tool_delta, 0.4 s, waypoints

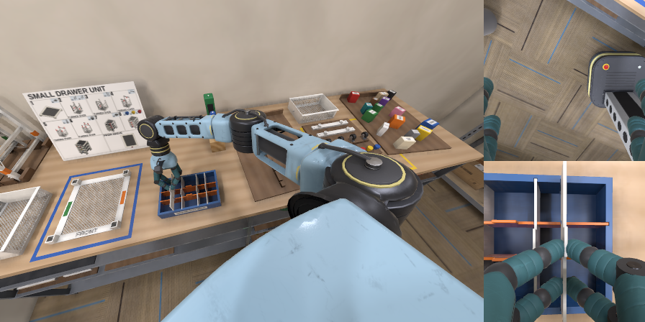R -268 541 301, 2 92 -39, -97 -7 -23, 0, tips 18 -5 131, 19 7 131, -19 6 130, -19 -7 130. L -533 259 -113, 0 100 0, 75 0 66, 112, tips 19 66 131, 19 -66 131, -19 -66 131, -19 66 131. Base. Head -41 53. Camera 1401, 0 80 60, 100 0 0

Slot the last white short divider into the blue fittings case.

R499498500500500501500t499517492i501473482m501477486r501522488 L500500500500500500500 B500500500 E501500
